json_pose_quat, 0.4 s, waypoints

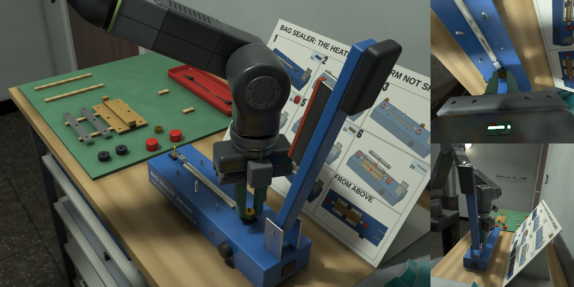R 380 542 82, -1 1 -100, 33 94 0, 18. Base. Camera 816 198 571, -70 45 -55, 53 85 1
{"arm": {"position": [0.380, 0.542, 0.082], "rotation": [0.004, -0.166, -0.986, -0.003], "gripper": 0.018}, "base": [0.000, 0.000, 0.000]}

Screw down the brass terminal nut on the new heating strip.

{"arm": {"position": [0.380, 0.541, 0.082], "rotation": [0.000, -0.264, -0.964, -0.001], "gripper": 0.008}}
